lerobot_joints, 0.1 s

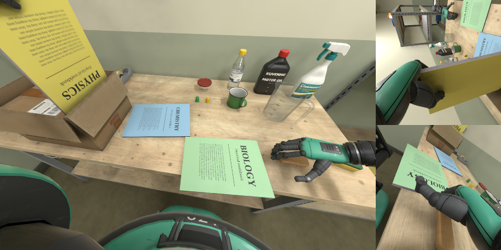R joints -23 58 22 113 110 -75 -69, 335 -300 29, 2 25 -97, 27 93 25, 19, tips 92 66 76, 21 100 125, 4 100 125, -12 100 122, -29 98 105. L joints -36 85 86 95 -49 88 85, 392 423 428, 77 -8 -63, 9 100 0, 3, tips 14 -37 124, 22 -55 125, 4 -55 124, -13 -55 121, -28 -53 109. Torso joints 303. Camera 107 13 454, 63 11 -77, 16 -99 -1
{"right_j1.pos": -22.7, "right_j2.pos": 58.5, "right_j3.pos": 22.0, "right_j4.pos": 113.3, "right_j5.pos": 109.6, "right_j6.pos": -75.4, "right_j7.pos": -68.8, "right_grip.pos": 20, "right_thumb_x.pos": 92.5, "right_thumb_y.pos": 65.8, "right_thumb_z.pos": 76.2, "right_index_x.pos": 21.0, "right_index_y.pos": 100.0, "right_index_z.pos": 125.4, "right_middle_x.pos": 4.0, "right_middle_y.pos": 100.3, "right_middle_z.pos": 125.3, "right_ring_x.pos": -12.4, "right_ring_y.pos": 100.5, "right_ring_z.pos": 121.7, "right_little_x.pos": -28.6, "right_little_y.pos": 98.4, "right_little_z.pos": 105.2, "left_j1.pos": -36.2, "left_j2.pos": 85.0, "left_j3.pos": 86.0, "left_j4.pos": 95.5, "left_j5.pos": -49.0, "left_j6.pos": 88.0, "left_j7.pos": 84.7, "left_grip.pos": 3, "left_thumb_x.pos": 13.6, "left_thumb_y.pos": -37.4, "left_thumb_z.pos": 123.5, "left_index_x.pos": 21.9, "left_index_y.pos": -55.4, "left_index_z.pos": 125.4, "left_middle_x.pos": 3.9, "left_middle_y.pos": -55.2, "left_middle_z.pos": 124.2, "left_ring_x.pos": -12.6, "left_ring_y.pos": -54.6, "left_ring_z.pos": 120.8, "left_little_x.pos": -27.9, "left_little_y.pos": -53.4, "left_little_z.pos": 109.4, "t1.pos": 302.8}

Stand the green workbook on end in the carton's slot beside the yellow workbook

{"right_j1.pos": -23.1, "right_j2.pos": 57.6, "right_j3.pos": 20.9, "right_j4.pos": 112.5, "right_j5.pos": 108.8, "right_j6.pos": -74.8, "right_j7.pos": -70.5, "right_grip.pos": 20, "right_thumb_x.pos": 93.0, "right_thumb_y.pos": 66.5, "right_thumb_z.pos": 76.2, "right_index_x.pos": 21.1, "right_index_y.pos": 99.4, "right_index_z.pos": 125.5, "right_middle_x.pos": 3.9, "right_middle_y.pos": 100.2, "right_middle_z.pos": 125.3, "right_ring_x.pos": -12.5, "right_ring_y.pos": 100.7, "right_ring_z.pos": 121.7, "right_little_x.pos": -27.9, "right_little_y.pos": 99.3, "right_little_z.pos": 104.4, "left_j1.pos": -41.5, "left_j2.pos": 79.7, "left_j3.pos": 86.9, "left_j4.pos": 100.4, "left_j5.pos": -48.7, "left_j6.pos": 84.7, "left_j7.pos": 81.6, "left_grip.pos": 0, "left_thumb_x.pos": 18.6, "left_thumb_y.pos": -69.5, "left_thumb_z.pos": 107.5, "left_index_x.pos": 19.8, "left_index_y.pos": -37.0, "left_index_z.pos": 117.2, "left_middle_x.pos": 4.8, "left_middle_y.pos": -47.8, "left_middle_z.pos": 121.0, "left_ring_x.pos": -12.4, "left_ring_y.pos": -51.4, "left_ring_z.pos": 119.4, "left_little_x.pos": -27.8, "left_little_y.pos": -52.5, "left_little_z.pos": 109.3, "t1.pos": 302.8}
